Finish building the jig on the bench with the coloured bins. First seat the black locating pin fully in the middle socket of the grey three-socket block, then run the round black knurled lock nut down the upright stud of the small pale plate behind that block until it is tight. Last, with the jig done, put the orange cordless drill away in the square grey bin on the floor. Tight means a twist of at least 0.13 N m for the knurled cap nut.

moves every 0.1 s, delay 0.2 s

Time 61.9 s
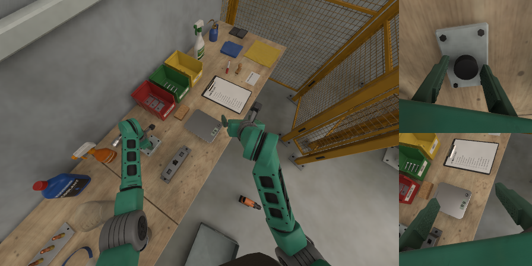C569 R537629316501571571600501498104e573629196 L421701306500600500556500417056e444619216

L500474502503484501500
L499470500504482502500
L500469497504481502500
L500470495505482502500
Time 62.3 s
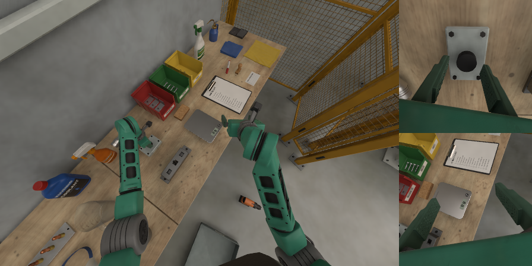C569 R537629316501571571600501498104e573629196 L421692307498600504569504428056e445620213

L500472495508482502500
L499475493509483502500
L499475491510483502500
L499473491510483502500
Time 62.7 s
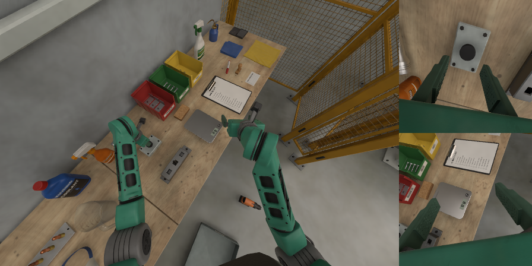C569 R537629316501571570600501498104e573629196 L421681305494599513585512448056e447623207

L500474489510483502500
L499474489509484502500
L498474490510484502500
L499474490510483501500
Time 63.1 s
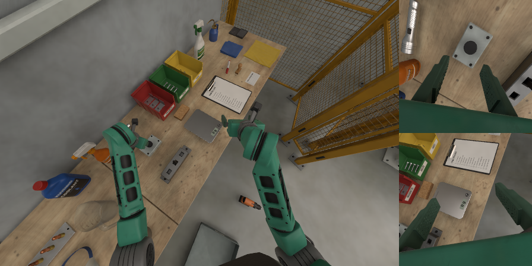C569 R537629316501571570600501498104e573629196 L421670301487596524594520472056e450627197

L499475488510483501500
L500474488511484501500
L500475487511485500500
L500475486512485499500
